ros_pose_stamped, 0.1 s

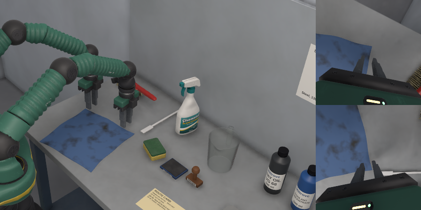R 629 -130 931, -2 0 -100, 98 18 -2, 28. L 596 63 931, -2 0 -100, 98 18 -2, 28. Base. Camera -319 -1213 2130, 58 55 -61, 72 -70 5
right_pose: {position: {x: 0.6292, y: -0.1303, z: 0.9312}, orientation: {x: -0.639, y: -0.769, z: 0.007, w: 0.008}}
right_gripper: {position: 0.0277}
left_pose: {position: {x: 0.5957, y: 0.0631, z: 0.9309}, orientation: {x: -0.638, y: -0.770, z: 0.008, w: 0.006}}
left_gripper: {position: 0.0278}
base: {forward: 0.0000, left: 0.0000, turn_left: 0.000}

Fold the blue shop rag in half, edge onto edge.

right_pose: {position: {x: 0.6290, y: -0.1300, z: 0.9254}, orientation: {x: -0.639, y: -0.769, z: 0.007, w: 0.008}}
left_pose: {position: {x: 0.5954, y: 0.0633, z: 0.9253}, orientation: {x: -0.638, y: -0.770, z: 0.008, w: 0.006}}
base: {forward: 0.0001, left: -0.0001, turn_left: 0.000}
